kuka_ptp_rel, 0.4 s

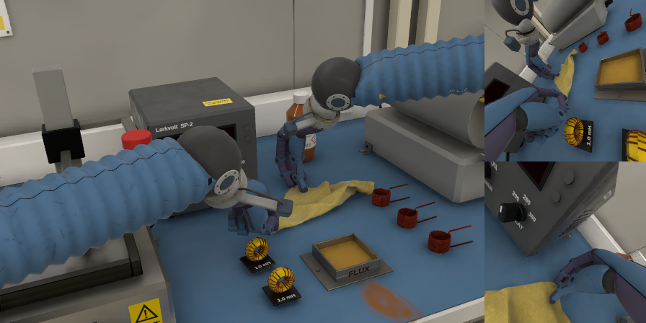R joints 107 30 -105 87 -111 57 -124, 902 -79 16, -3 -1 -100, 98 17 -3, 16, tips 15 25 144, 23 54 143, 6 58 142, -11 56 138. L joints 96 45 -91 112 65 -54 36, 737 80 9, 4 -3 -100, -77 63 -5, 0, tips 35 -90 107, 30 -119 142, 6 -31 68, -9 -29 62. Torso joints 227. Camera 144 291 463, 86 -29 -43, -35 -94 -5

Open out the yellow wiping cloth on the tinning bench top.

R: PTP_REL {A1 0.10, A2 0.44, A3 -0.04, A4 0.94, A5 -0.32, A6 0.20, A7 0.55}
R: GRIP(0.4)
R: SET_thumb({thumb_x -0.4, thumb_y 4.8, thumb_z -0.1})
R: SET_index({index_x 0.1, index_y -7.8, index_z 0.1})
R: SET_middle({middle_x 0.0, middle_y -7.8, middle_z -0.3})
R: SET_ring({ring_x 0.0, ring_y -7.5, ring_z 0.1})
L: SET_index({index_x -0.2, index_y 1.1, index_z 0.1})
